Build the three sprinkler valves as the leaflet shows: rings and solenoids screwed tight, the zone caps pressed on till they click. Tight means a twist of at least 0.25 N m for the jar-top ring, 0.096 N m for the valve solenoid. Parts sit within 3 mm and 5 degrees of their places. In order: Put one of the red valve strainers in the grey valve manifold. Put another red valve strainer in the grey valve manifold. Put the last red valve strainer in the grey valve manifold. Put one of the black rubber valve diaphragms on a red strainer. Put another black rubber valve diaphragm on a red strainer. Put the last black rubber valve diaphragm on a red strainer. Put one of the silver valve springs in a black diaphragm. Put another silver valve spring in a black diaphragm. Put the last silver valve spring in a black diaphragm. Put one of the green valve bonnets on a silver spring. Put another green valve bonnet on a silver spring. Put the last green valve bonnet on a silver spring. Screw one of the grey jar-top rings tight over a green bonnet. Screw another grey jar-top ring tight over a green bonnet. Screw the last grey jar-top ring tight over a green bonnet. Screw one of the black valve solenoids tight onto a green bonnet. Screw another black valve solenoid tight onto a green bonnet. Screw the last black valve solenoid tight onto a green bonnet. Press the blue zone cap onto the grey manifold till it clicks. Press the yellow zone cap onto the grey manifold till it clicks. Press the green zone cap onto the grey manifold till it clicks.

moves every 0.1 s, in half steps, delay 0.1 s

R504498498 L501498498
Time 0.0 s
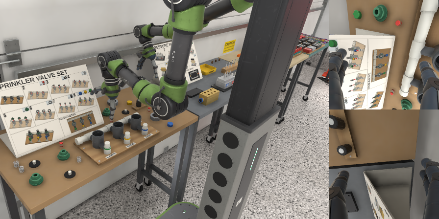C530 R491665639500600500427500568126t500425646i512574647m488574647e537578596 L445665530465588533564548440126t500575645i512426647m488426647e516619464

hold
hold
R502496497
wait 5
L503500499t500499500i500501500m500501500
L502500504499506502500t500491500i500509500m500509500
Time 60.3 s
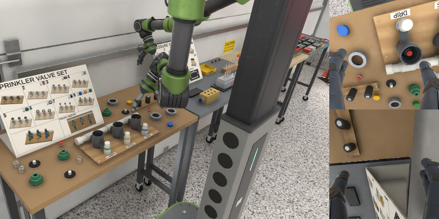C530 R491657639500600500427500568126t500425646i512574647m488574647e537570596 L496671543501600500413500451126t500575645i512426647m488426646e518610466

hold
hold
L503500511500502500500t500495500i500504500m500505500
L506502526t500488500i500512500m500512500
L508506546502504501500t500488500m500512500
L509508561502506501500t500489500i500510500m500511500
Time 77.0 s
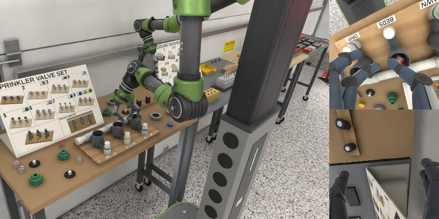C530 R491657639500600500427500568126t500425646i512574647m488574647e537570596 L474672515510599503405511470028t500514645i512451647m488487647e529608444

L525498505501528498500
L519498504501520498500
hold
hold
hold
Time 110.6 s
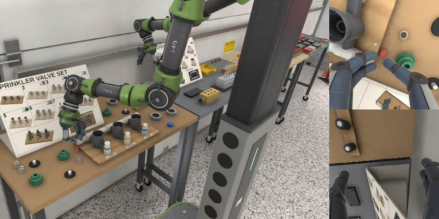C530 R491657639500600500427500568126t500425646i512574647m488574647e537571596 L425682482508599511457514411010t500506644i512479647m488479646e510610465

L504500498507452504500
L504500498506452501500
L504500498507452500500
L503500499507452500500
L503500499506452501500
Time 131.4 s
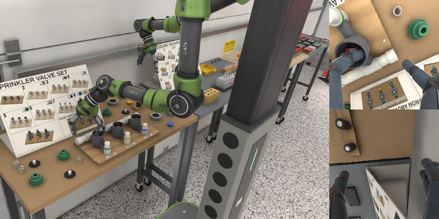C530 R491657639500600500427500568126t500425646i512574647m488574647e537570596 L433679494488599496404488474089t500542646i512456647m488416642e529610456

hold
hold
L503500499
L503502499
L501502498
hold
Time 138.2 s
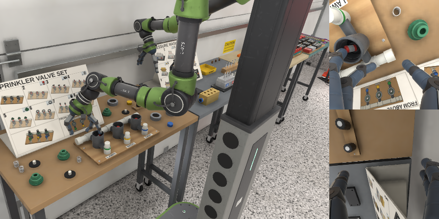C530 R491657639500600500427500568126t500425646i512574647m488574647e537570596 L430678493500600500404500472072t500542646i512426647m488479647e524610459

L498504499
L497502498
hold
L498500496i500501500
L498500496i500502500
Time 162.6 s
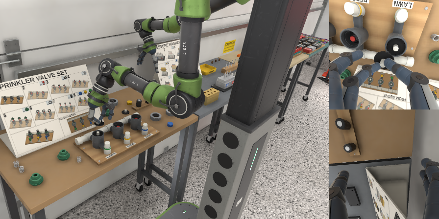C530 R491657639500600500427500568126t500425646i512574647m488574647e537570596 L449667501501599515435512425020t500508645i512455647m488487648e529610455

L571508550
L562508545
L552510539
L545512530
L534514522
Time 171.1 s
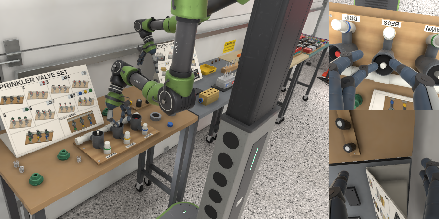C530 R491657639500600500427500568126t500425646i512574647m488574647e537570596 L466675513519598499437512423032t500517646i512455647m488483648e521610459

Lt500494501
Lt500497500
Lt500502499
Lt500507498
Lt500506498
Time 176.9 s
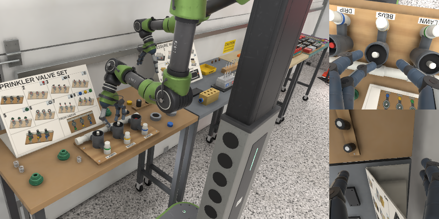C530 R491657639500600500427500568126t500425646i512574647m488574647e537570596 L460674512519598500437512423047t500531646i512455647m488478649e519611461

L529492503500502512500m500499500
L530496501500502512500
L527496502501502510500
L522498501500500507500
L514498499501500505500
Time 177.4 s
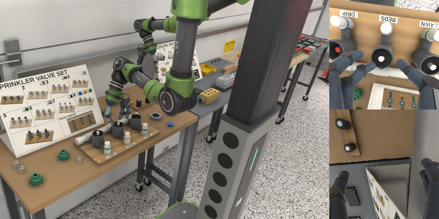C530 R491657639500600500427500568126t500425646i512574647m488574647e537570596 L465672513512599500435508424048t500531646i512455647m488477649e522610457

hold
hold
L503500499
hold
hold
Lt500488500m500503499
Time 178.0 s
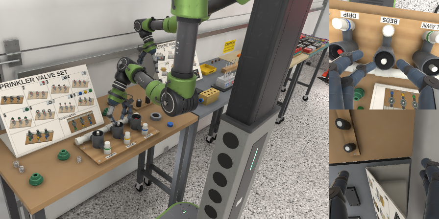C530 R491657639500600500427500568126t500425646i512574647m488574647e537570596 L466672513510600500435507424048t500531646i512455647m488477649e523610456

Lm500504498
Lt500488500m500504498
Lt500493500
hold
hold
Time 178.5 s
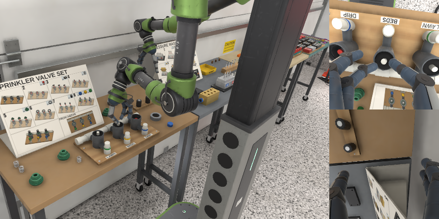C530 R491657639500600500427500568126t500425646i512574647m488574647e537570596 L466672513510600500435507424032t500517646i512455647m488481647e523610456

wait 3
L500504500
L500510500
L497516501
L497518501
L497518501
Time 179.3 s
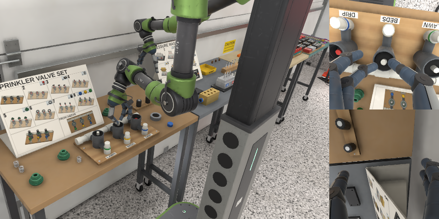C530 R491657639500600500427500568126t500425646i512574647m488574647e537570596 L466674513510600500435507424031t500516646i512455647m488481647e523610456

L498516499
L500512500
hold
L503504499
hold
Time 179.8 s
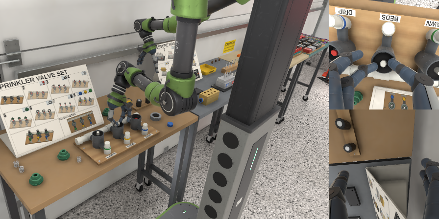C530 R491657639500600500427500568126t500425646i512574647m488574647e537570596 L466676514510600500435507424031t500516646i512455647m488481647e522610457

hold
L504502498
L505504496
Lm500501500
Lt500501499
L504504498t500502500
Lm500501501
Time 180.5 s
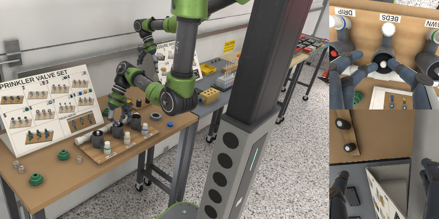C530 R491657639500600500427500568126t500425646i512574647m488574647e537570596 L466677513510600500435507424030t500515645i512455647m488482646e523610456

Lt500503501
Lt500503502
Lt500494502m500507501
hold
Lm500507501
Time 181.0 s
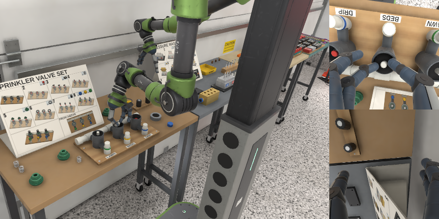C530 R491657639500600500427500568126t500425646i512574647m488574647e537570596 L466676514510600500435507424029t500515646i512455647m488483648e523610457

L502506497498500499500m500508500
Lm500509499
Lm500508499
hold
hold
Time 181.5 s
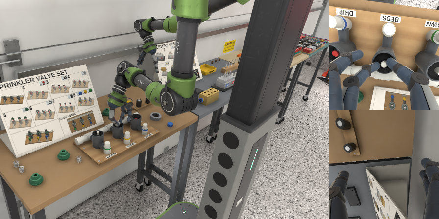C530 R491657639500600500427500568126t500425646i512574647m488574647e537570596 L466676514510600500435507424025t500512647i512455647m488486650e522610457

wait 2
L502506497
L500504496
L500502496
L501500494
L503498495
hold
L502498497m500505499
hold
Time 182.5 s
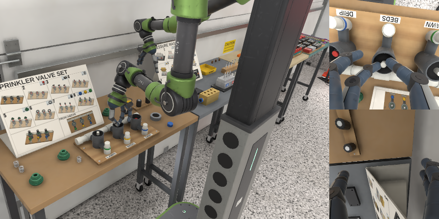C530 R491657639500600500427500568126t500425646i512574647m488574647e537570596 L466676513510599500435507424023t500511647i512455647m488488650e523610456

Lm500506499
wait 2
L502496497
L502494497
L502494497
L502494497
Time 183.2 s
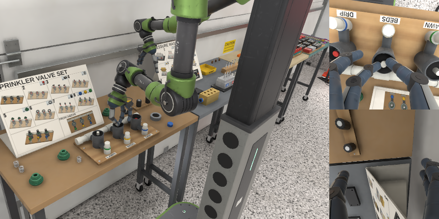C530 R491657639500600500427500568126t500425646i512574647m488574647e537570596 L466675513510599500435506424023t500511647i512455647m488488651e523610456

hold
L501496498
hold
hold
L500500500498500499500
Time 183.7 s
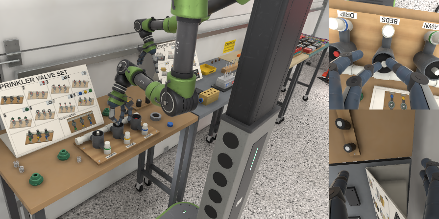C530 R491657639500600500427500568126t500425646i512574647m488574647e537570596 L467675513510599500435506424023t500511647i512455647m488489651e523610456

L499500502496500495500
L499500502493500492500
L499498502492500491500
L499500502488500489500
L499500502488500489500
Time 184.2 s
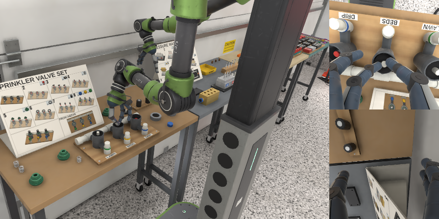C530 R491657639500600500427500568126t500425646i512574647m488574647e537570596 L466675513514599496435506424022t500511647i512455647m488489650e521610459

L498500503488500489500
L499500502490500490500
L499500502492500491500
L499500502493500492500m500506498
Lm500506499
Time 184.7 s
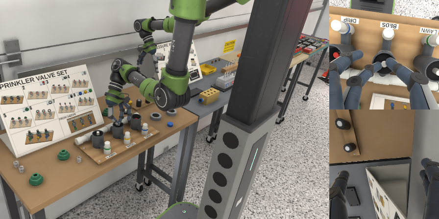C530 R491657639500600500427500568126t500425646i512574647m488574647e537570596 L466675514522597488436505424022t500511647i512455647m488489650e517610464

Lm500507499
hold
Lm500507498
Lm500508498
hold
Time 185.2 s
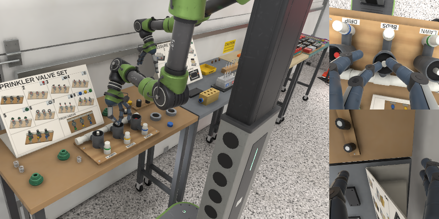C530 R491657639500600500427500568126t500425646i512574647m488574647e537570596 L466675514524596487436506424022t500511647i512455647m488490651e516610466

hold
L501500494
hold
hold
hold
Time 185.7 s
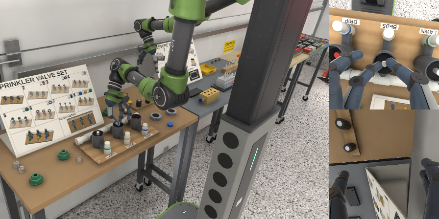C530 R491657639500600500427500568126t500425646i512574647m488574647e537570596 L466675514524596487436506424022t500512647i512455647m488490652e516610465

L503504495
L503506495
L502506497
L502508497
L502508497
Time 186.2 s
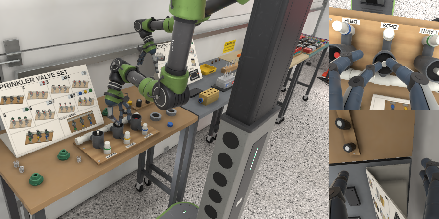C530 R491657639500600500427500568126t500425646i512574647m488574647e537570596 L466675514523596488436506424022t500511647i512455647m488490652e516610465

L502510497
L500510496
L500512496
hold
hold
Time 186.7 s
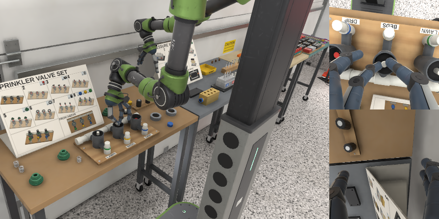C530 R491657639500600500427500568126t500425646i512574647m488574647e537570596 L466675514523596488436506424022t500511647i512455647m488491651e516610466

hold
L500508496
L499504495
L499498495
L500494496
L500492496
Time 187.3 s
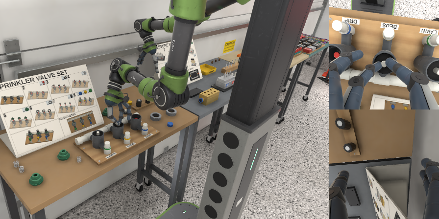C530 R491657639500600500427500568126t500425646i512574647m488574647e537570596 L466675514524596487436506424022t500511647i512455647m488490652e516610466

L500488496
L500488496
L502490497m500508498
hold
L501496498m500506499
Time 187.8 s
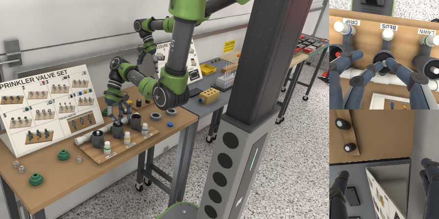C530 R491657639500600500427500568126t500425646i512574647m488574647e537571596 L466673514524596487436506424020t500511647i512455647m488493651e516610465

hold
hold
Lm500505499
Lm500506499
Lt500507499m500493500
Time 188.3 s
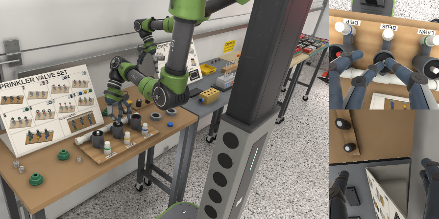C530 R491657639500600500427500568126t500425646i512574647m488574647e537570596 L466673514524596487436506424019t500510647i512455647m488494652e516610465

Lm500493500
Lt500506499
Lm500493499
Lm500493499
Lm500493499
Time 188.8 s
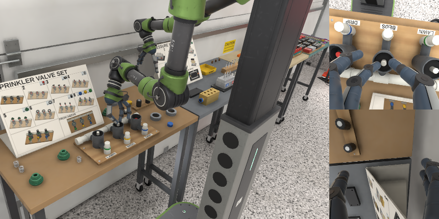C530 R491657639500600500427500568126t500425646i512574647m488574647e537570596 L466673514524596487436506424030t500517646i512455647m488485651e516610465

Lm500493499
Lm500495499
Lm500498498
Lm500501498
Lm500502498
Lm500503498
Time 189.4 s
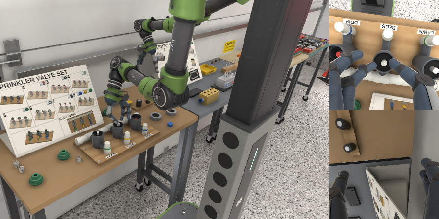C530 R491657639500600500427500568126t500425646i512574647m488574647e537571596 L466673514524596487436506424033t500517646i512455647m488480648e516610465

hold
Lm500501499
hold
L504498498507504508500
L506496497513510517500
L508496493518514524500
L510494494521516528500
L508494493523516529500
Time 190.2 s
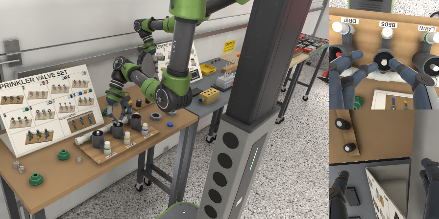C530 R491657639500600500427500568126t500425646i512574647m488574647e537571596 L466672514516598492432505427032t500517646i512455647m488482647e520610461

L508494493523516529500
L507496495523516529500
L507498495523516529500
L507500495523516529500
L508500493523516527500
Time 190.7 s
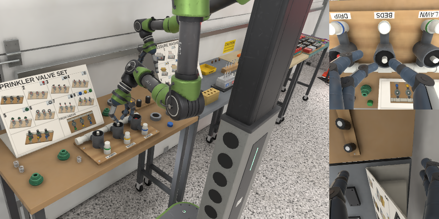C530 R491657639500600500427500568126t500425646i512574647m488574647e537570596 L467672513496600506424501435032t500517646i512455647m488482647e528609447

L508500493521514524500
L507500495517512519500
hold
L504500498505504507500
hold
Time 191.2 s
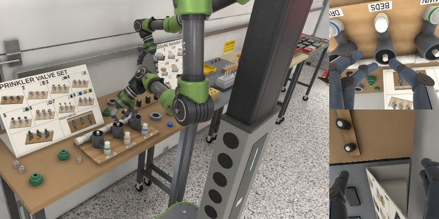C530 R491657639500600500427500568126t500425646i512574647m488574647e537570596 L468672512482596520418496443032t500517646i512455647m488482647e532606436

hold
hold
hold
L498498511498500496500t500503500i500508500m500499500
L496496528495502493500i500512500
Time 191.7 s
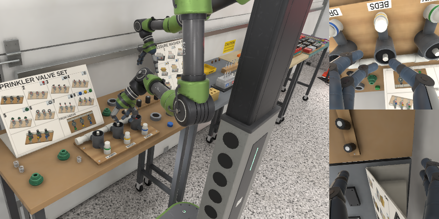C530 R491657639500600500427500568126t500425646i512574647m488574647e537570596 L468672512480596521418495443032t500517646i512455647m488482647e532605435

L491494548494504487500i500512500m500499500
L491494564491504483500i500512500
L490496582489504482500i500512500
L493500597489504482500i500512500
L498508605493506484500t500499499i500500499m500501499
